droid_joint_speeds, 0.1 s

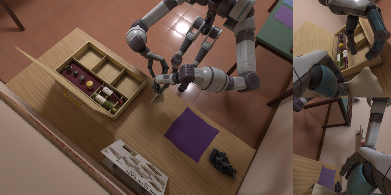R joints 67 26 -26 102 95 -88 -105, 698 -13 1086, 47 60 -65, -79 62 0, 45, tips 21 25 153, 29 91 154, 6 90 154. L joints 95 38 -62 98 76 -68 -21, 786 63 1083, 23 8 -97, -33 94 0, 0, tips 21 -47 155, 30 -66 156, 5 -64 155. Torso joints 480. Base. Camera 1326 247 2197, -36 -18 -91, -60 80 8

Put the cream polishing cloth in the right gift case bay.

[0.07, -0.04, -0.08, -0.07, 0.00, -0.07, 0.06, 0.62, 0.000, 0.000, 0.000, 0.000, 0.000, 0.000, 0.000, 0.000, 0.000, -0.01, -0.03, 0.05, -0.14, 0.35, -0.09, -0.60, 1.00, 0.000, 0.000, 0.000, 0.000, 0.000, 0.000, 0.000, 0.000, 0.000, 0.000, 0.000, 0.000, 0.00]
